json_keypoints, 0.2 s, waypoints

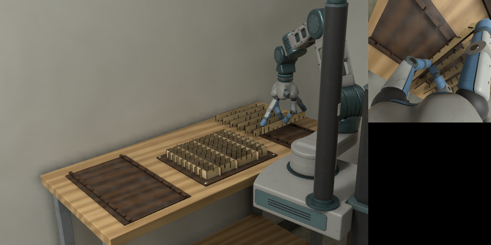R 373 -337 57, 0 0 -100, 99 -17 0, 0, tips 0 -8 156, 119 0 142, 0 8 157, -119 0 142. Base. Camera -581 1227 776, 64 -67 -37, -73 -68 -4
{"arm": {"points": [373.0, -337.3, 177.2, 362.8, -335.7, 57.2, 382.5, -339.0, 57.2], "thumb": [0.0, -7.6, 156.0], "index": [119.3, 0.0, 142.4], "middle": [0.0, 8.1, 156.8], "ring": [-119.3, 0.0, 142.4]}, "base": [0.0, 0.0, 0.000]}

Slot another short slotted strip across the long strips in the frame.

{"arm": {"points": [375.0, -329.3, 196.1, 364.9, -327.4, 76.1, 384.5, -331.3, 76.0], "thumb": [0.0, 20.0, 134.5], "index": [113.1, 0.0, 147.3], "middle": [0.0, -32.7, 118.6], "ring": [-113.1, 0.0, 147.3]}, "base": [0.1, 0.0, 0.000]}
